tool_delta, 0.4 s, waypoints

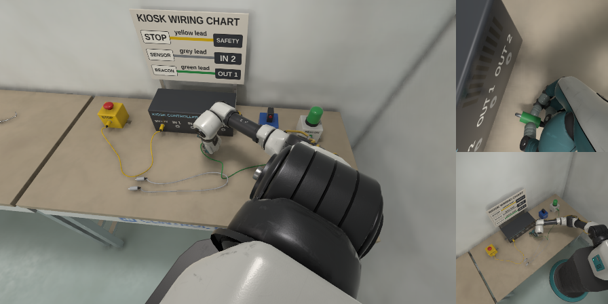R -105 691 578, -60 64 48, 70 71 -7, 2, tips 18 34 106, 18 58 107, 7 45 62, -10 43 56, -22 42 50. Base. Head -57 53. Camera 727, 0 80 60, 100 0 0

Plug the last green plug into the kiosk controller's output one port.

R505502502500499501498t501509496i502491495m500500500r500501499l500501499 B500500500
